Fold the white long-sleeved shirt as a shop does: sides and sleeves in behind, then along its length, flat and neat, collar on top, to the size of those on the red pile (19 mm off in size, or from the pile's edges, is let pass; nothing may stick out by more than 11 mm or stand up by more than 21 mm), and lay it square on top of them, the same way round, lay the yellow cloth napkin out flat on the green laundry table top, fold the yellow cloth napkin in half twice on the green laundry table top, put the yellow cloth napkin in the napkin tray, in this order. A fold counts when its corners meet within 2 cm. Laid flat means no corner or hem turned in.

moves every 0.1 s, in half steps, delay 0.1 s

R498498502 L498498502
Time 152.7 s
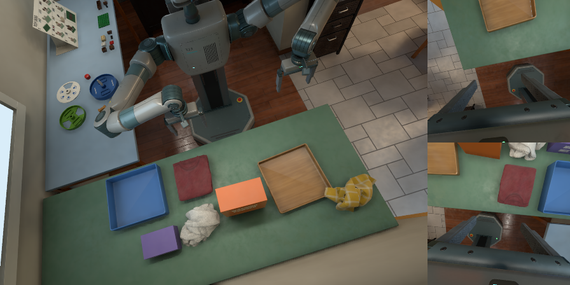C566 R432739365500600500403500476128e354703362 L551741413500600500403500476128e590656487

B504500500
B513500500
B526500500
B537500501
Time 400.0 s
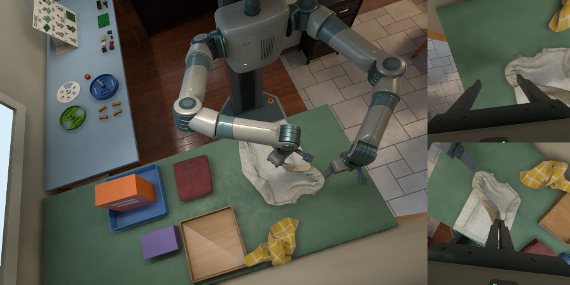C566 R528747323500600500428500431005e447673349 L594781318500600500403500476103e628705396

hold
L494504504498500502492
L488512506498498504476
L482524509498496506500
L476534509498496506483
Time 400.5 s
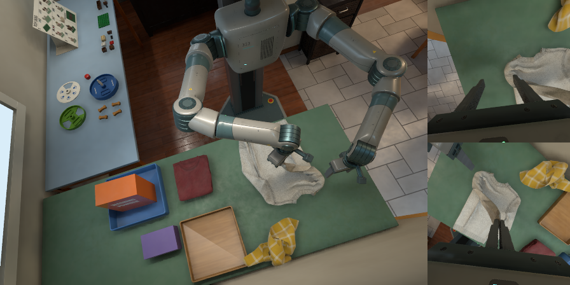C566 R528747323500600500428500431005e447673349 L593781318499600500403499476079e629705397

L473544513498496508500
L473550513498494510483
L478554511498494510500e502536502
L480556507498494510495
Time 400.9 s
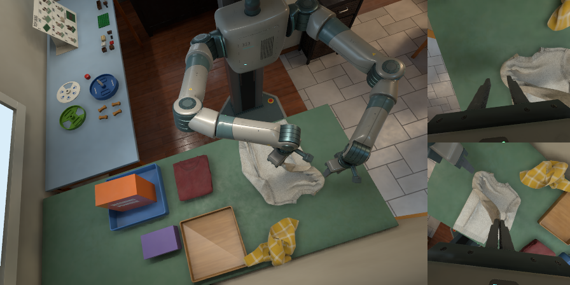C566 R528747323500600500428500431005e447673349 L589789320495600498404495473044e630710398

L484556505498496508500
L488556506
L492556506
L494554504498498500496
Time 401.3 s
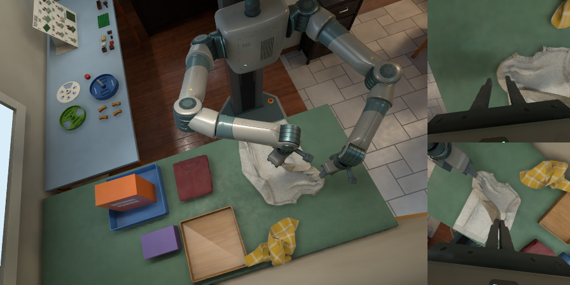C566 R528747323500600500428500431005e447674349 L586799321490599497405490470039e630716398

L496544502
L498530502500500500500
hold
L500504502
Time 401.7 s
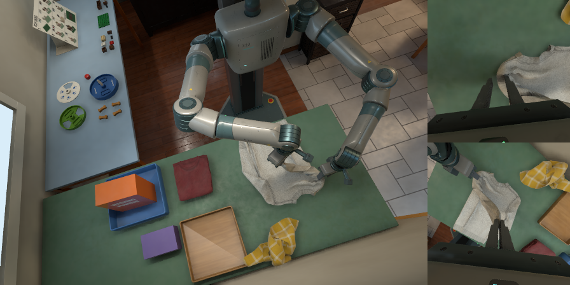C566 R528747323500600500428500431005e447674349 L585807321490599497405490470035e629722398

hold
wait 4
L498500502
L498502504
L498506504
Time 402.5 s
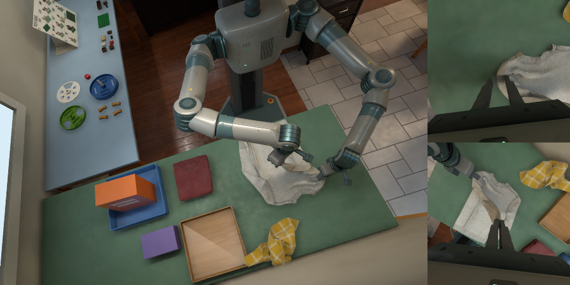C566 R528747323500600500428500431005e447674349 L585808321490599497405490470035e629722398

L500508504
L500508504
L500506502
L500506502
